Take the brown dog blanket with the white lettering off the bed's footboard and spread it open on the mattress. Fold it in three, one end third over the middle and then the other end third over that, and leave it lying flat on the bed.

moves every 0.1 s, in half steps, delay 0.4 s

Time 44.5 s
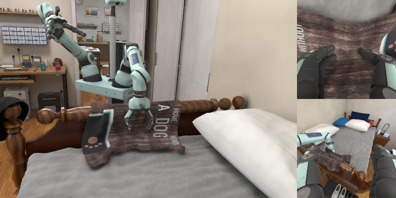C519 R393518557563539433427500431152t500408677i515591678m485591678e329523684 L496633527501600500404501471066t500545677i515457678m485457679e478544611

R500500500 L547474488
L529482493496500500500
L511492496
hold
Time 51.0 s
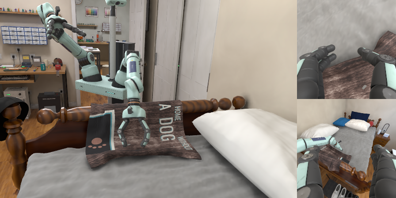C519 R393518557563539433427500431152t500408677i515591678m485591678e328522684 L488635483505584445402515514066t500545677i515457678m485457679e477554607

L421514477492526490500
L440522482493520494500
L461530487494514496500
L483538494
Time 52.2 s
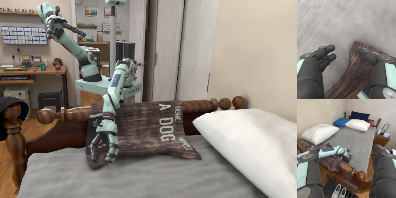C519 R393518557563539433427500431152t500408677i515591678m485591678e328522684 L454650473494576435417532545065t500545677i515457679m485457679e464571603

L439504504500508500500t500505501
L438504505500506500500t500506501
L438504505497506499500t500507501
L444504504497506499500
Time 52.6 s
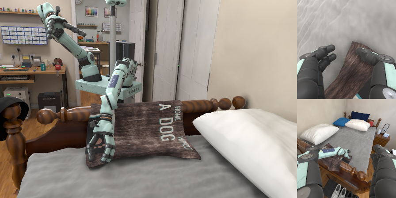C519 R394518557563539433427500431152t500408677i515591678m485591678e328522684 L448650473492576435418532548062t500541676i515457679m485457679e463571603

L459506505500506500500t500507501
L471506503t500508501
hold
L492506501500500500500t500508501
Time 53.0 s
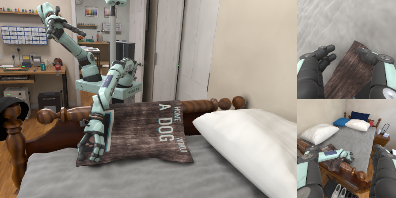C519 R393518557563539433427500431152t500408677i515591678m485591678e328522684 L436650474489575435421533552062t500542676i515457678m485457679e457571603

L496506501t500508501
hold
Lt500509500
hold
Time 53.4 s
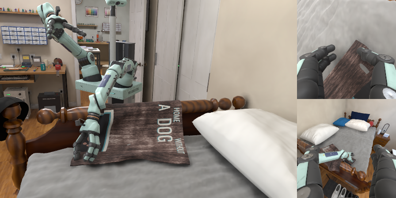C519 R393518557563539433427500431152t500408677i515591678m485591678e328522684 L431650474487575435422533553063t500543677i515457679m485457679e454572603

hold
hold
hold
Lt500507501
hold
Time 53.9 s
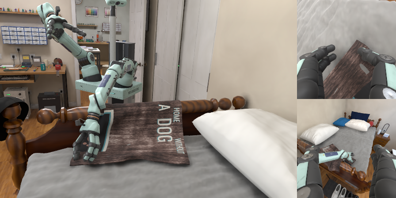C519 R393518557563539433427500431152t500408677i515591678m485591678e328522684 L431650474487575435422533553066t500545676i515457679m485457679e455572603

hold
Lt500506501
hold
L496500501
L498490501
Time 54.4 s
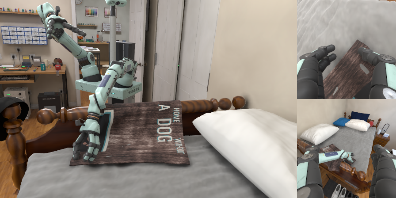C519 R393518557563539433427500431152t500408677i515591678m485591678e328522684 L431650474487575435422533553066t500545676i515457679m485457679e455572603

L501466504500498500500t500505501
L508442505501496502500t500502501
L532440511506488504500t500496500
L560462522513478506500t500494499
L577480528516470509500
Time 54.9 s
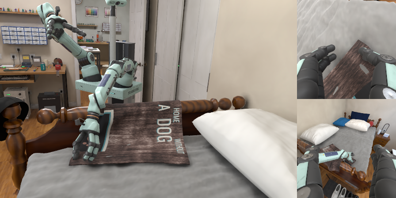C519 R393518556563539433427500431152t500408677i515591678m485591678e328522684 L431649474487575435422532553070t500550677i515457679m485457679e454571603

R500500500 L580484530517468511500
R498500501 L580486531517468511500
L580488531517470511500
L580490531517470511500
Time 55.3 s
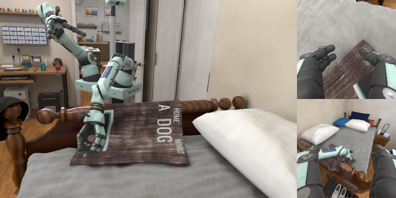C519 R393518557563539433427500431152t500408677i515591678m485591678e328522684 L437639477491577437417528547068t500547677i515457679m485457679e456561605

L580488530517470511500
L580488530517468511500
L582486529516468509500
L580488530516470509500
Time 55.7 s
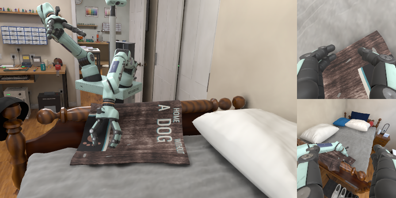C519 R393518557563539433427500431152t500408677i515591678m485591678e328522684 L457636485498585447405515527066t500545677i515457679m485457679e462553607

L583492528514468510500
L591494525511468511500
L599498524508468510500
L602502521503468507500e550502507
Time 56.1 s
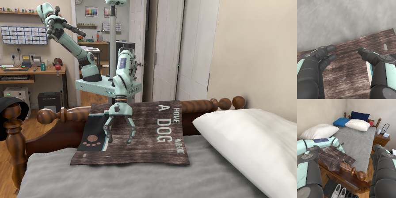C519 R393518557563539433427500431152t500408677i515591678m485591678e328522684 L474634491502590457400505505066t500545677i515457679m485457679e468551608

L603506517496468506500
L604508514493468505500
L604510514493468505500
L603510512493468505500
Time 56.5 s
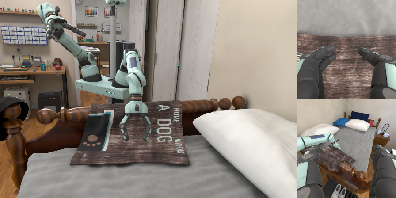C519 R393518557563539433427500431152t500408677i515591678m485591678e328522684 L494633497505593464402498481066t500545677i515457679m485457679e476552608

L603510512495468504500
L601510513495470504500
L601510513493470503500
L592512510493472503500
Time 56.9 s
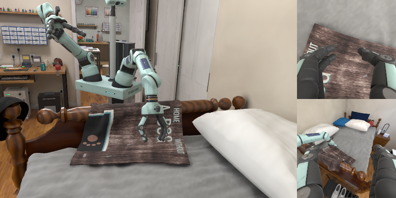C519 R393518557563539433427500431152t500408677i515591678m485591678e328523684 L517635500510592462409492459066t500545677i515457679m485457679e486551610

L574516510494478502500
L550526507496484501500
L529532504498490501500
L513540501
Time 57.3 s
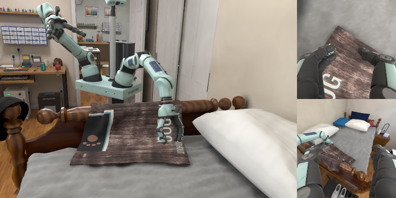C519 R393518557563539433427500431152t500408677i515591678m485591678e328523684 L539637503516591461421488440066t500545677i515457679m485457679e494556611

L504542499
L500538500
L500530500
L504516499497500499500
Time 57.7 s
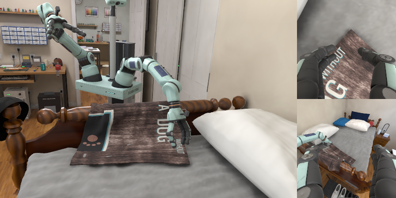C519 R393518557563539433427500431152t500408677i515591678m485591678e328523684 L548643504518590461428485432066t500545677i515457679m485457679e499562611

L510506494495500498500
L520504486490498495500
L535502480485496493500m500499500
L543502477482496492500
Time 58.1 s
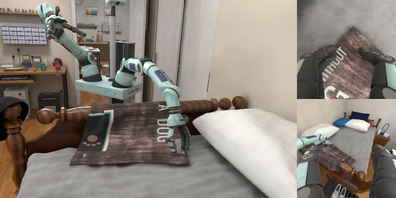C519 R393518557563539433427500431152t500408677i515591678m485591678e328523684 L549650504518590461428485432066t500545677i515457679m485457678e500567610

L546502476481498490500m500497500
L548502473479498489500
L548502473477496490500m500495501
L546502476477496490500
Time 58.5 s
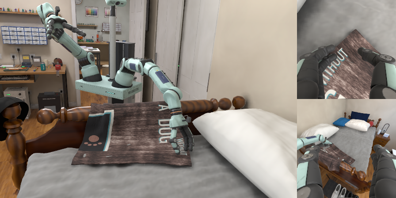C519 R393518557563539433427500431152t500408677i515591678m485591678e328523684 L554650501523586454429483432065t500545677i515457679m485459678e501568610

L543502477479498489500m500494501
L534504483484498491500
L523504487489500494500m500494501
L512504493492500497500m500493502
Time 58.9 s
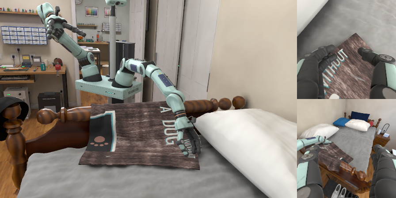C519 R393518557563539433427500431152t500408677i515591678m485591678e328523684 L563649495530577443429478433064t500545677i515457679m485460677e504571611

hold
hold
Lm500494501
hold
